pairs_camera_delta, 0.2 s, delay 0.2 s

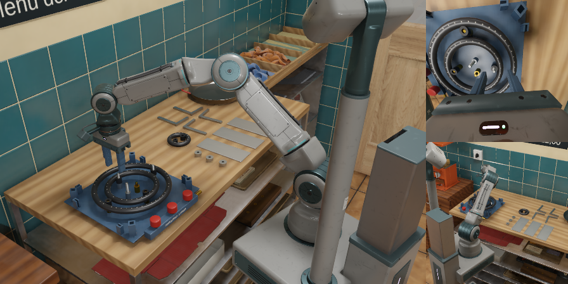R -297 70 1299, 0 85 53, -81 -31 50, 46. Base. Camera 845, 0 -85 -53

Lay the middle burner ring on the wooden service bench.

position x=+0 y=+16 z=+11 rotation rx=-0.1 ry=+0.0 rz=+0.2 | base forward=+0 left=+0 turn_left=+0.0
